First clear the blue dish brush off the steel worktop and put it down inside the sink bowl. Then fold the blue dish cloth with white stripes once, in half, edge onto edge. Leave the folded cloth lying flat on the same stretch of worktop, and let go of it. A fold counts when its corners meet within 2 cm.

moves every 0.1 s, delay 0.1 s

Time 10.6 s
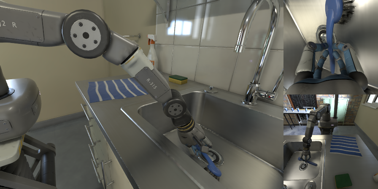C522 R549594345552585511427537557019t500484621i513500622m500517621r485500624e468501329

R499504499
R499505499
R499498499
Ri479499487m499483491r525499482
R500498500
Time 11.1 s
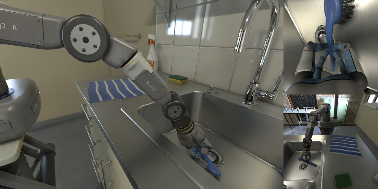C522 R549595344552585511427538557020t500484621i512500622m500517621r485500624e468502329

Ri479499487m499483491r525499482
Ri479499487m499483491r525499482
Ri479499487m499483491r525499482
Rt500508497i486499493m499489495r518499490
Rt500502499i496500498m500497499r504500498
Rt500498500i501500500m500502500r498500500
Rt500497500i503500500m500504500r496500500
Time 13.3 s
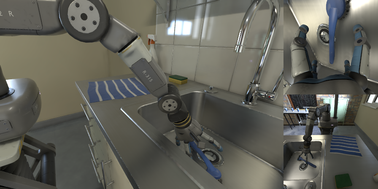C522 R545588344552585511427537557126t500428623i573500623m500573623r427500623e469493329

R486458499500502504500
R487451500500502506500
R488447500500502506500
R488446501499503506500i501500500
R487446503499503507500
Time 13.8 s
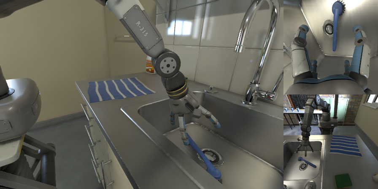C522 R538564344546588509426532560126t500428623i572500623m500573623r427500623e464469329

R484448508500503507500
R478455518500503508500
R473464526500504508500
R469477534500504508500
R467489540499503508500
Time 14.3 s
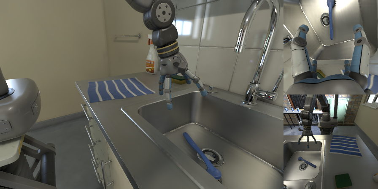C522 R526541353535594506427523564126t500428623i573500623m500573623r427500623e452451332

R466497542499502507500
R466500542500503506500
R466501541500503506500
R466502541500502507500
R466502542500502507500
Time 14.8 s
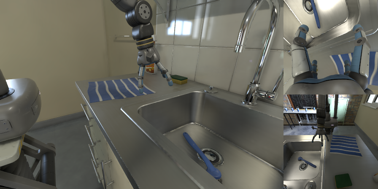C522 R505540377522598502428515568126t500428623i573500623m500573623r427500623e443447345

R466502542500503506500
R466502541500503506500
R467502541501502506500
R467502542501502506500
R467502541500503506500
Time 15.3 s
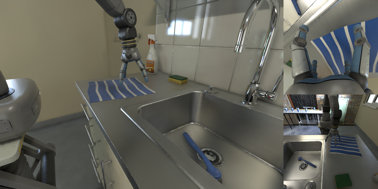C522 R487542398512599501430508571126t500428623i573500623m500573623r427500623e439449355

R467501541500503507500
R468501539501502506500
R473501533501502505500
R479501525500502504500
R486500516500501503500
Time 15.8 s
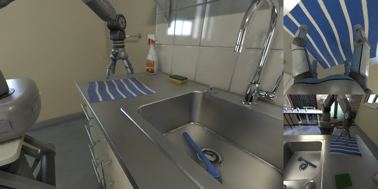C522 R469544420502600499434502575126t500428623i573500623m500573623r427500623e433458368

R492499508
R497499502
hold
R499499499
hold
hold
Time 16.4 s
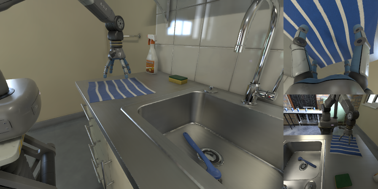C522 R467544422501600500434501575126t500428623i573500623m500573623r427500623e433459369

R500507498
R500517498
R500522499
R500522499
R500519499
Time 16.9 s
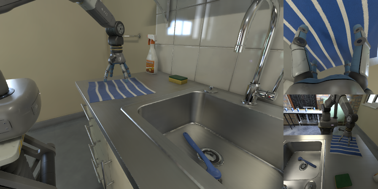C522 R467550422500600500434501575126t500428623i573500623m500573623r427500623e434462370

R500514498
R499507498
hold
hold
R500498499
